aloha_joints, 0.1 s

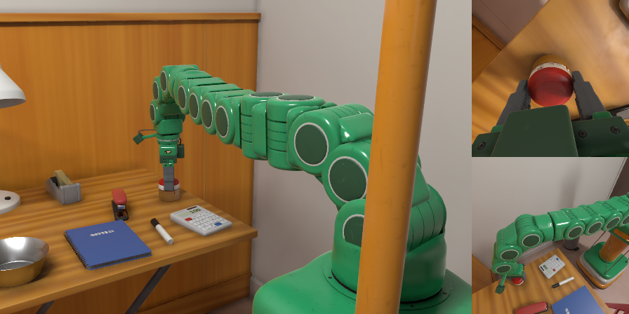R joints -6 31 9 -2 1 32 109, 907 -103 51, -1 0 -100, -86 51 0, 60. Camera -405 638 584, 77 -58 -29, -60 -80 2
[-0.111, 0.547, 0.158, -0.041, 0.019, 0.558, 1.909, 0.64]

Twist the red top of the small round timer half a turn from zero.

[-0.106, 0.552, 0.154, -0.040, 0.024, 0.552, 2.130, 0.53]
